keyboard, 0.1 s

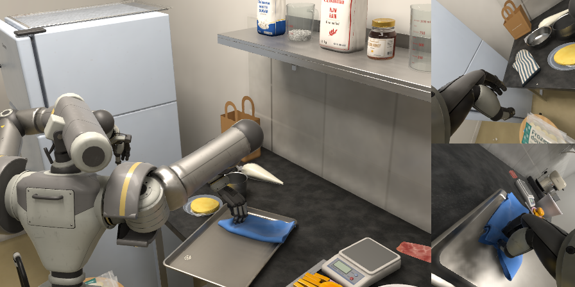R 23 866 1339, -3 100 -9, 85 -2 -53, 3, tips 14 39 100, 17 54 105, 3 53 104, -11 49 102, -23 51 92. L -337 661 1391, -7 100 4, -21 3 -98, 37, tips 12 -15 104, 18 -64 105, 3 -64 105, -11 -65 103, -23 -66 92. Camera 886, -2 41 91, 100 5 0

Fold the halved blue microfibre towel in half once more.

R> d1 x3 thumb 1 1 0 middle -1 -2 0
